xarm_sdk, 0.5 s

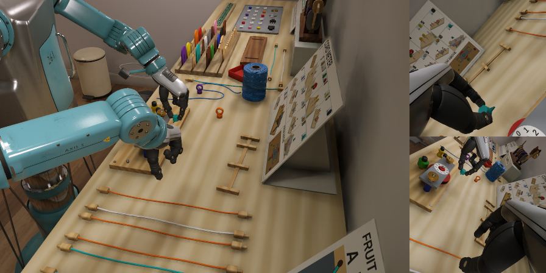R 390 -340 152, 0 0 -100, 62 79 0, 25, tips 15 19 124, 15 75 125, 7 43 74. L 438 -71 110, 0 0 -100, -84 54 0, 5, tips 16 -32 125, 16 -60 126, 7 -45 63. Base. Camera 376 -909 643, 14 79 -59, 98 -18 -1
right.set_servo_cartesian([389.6, -340.1, 152.4, 179.9, -0.3, 141.9])
right.set_gripper_position(221)
right.move_thumb(15.2, 19.0, 124.2)
right.move_index(15.3, 74.8, 125.2)
right.move_middle(6.6, 43.1, 74.4)
left.set_servo_cartesian([438.1, -70.6, 109.7, -179.9, 0.0, -122.6])
left.set_gripper_position(45)
left.move_thumb(15.9, -32.2, 124.7)
left.move_index(16.2, -59.5, 125.9)
left.move_middle(6.8, -45.1, 62.5)
base.move(0.0, 0.0, 0.0)

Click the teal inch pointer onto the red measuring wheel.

right.set_servo_cartesian([389.5, -340.2, 152.5, 179.9, -0.3, 141.9])
right.set_gripper_position(219)
right.move_thumb(15.1, 18.9, 124.2)
right.move_index(15.4, 74.2, 125.2)
right.move_middle(6.6, 43.1, 74.5)
left.set_servo_cartesian([388.5, -60.4, 109.7, -179.9, 0.2, -115.2])
left.set_gripper_position(0)
left.move_thumb(17.2, -41.5, 122.4)
left.move_index(17.5, -49.7, 122.9)
left.move_middle(6.8, -45.1, 62.4)
base.move(-0.2, 0.0, 0.0)
